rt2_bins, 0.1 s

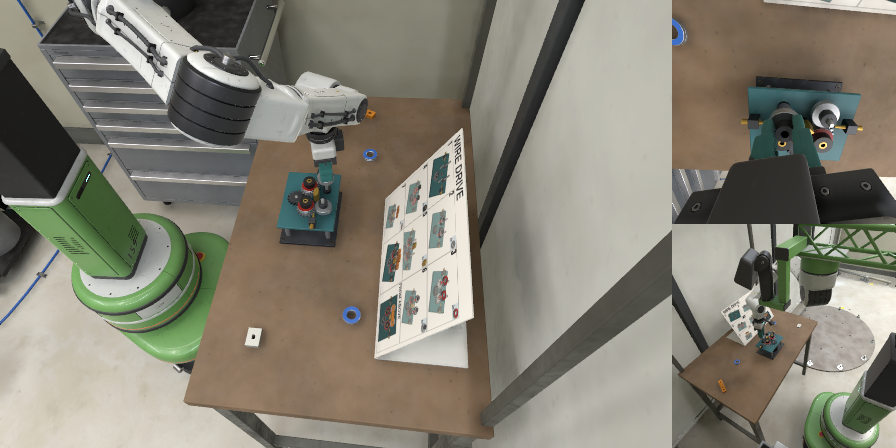R 664 -31 148, 1 0 -100, 21 -98 0, 21. Base. Camera 781 -702 935, -9 55 -83, 100 7 -6

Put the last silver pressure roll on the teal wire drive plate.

0 128 128 127 128 128 128 254 128 128 128
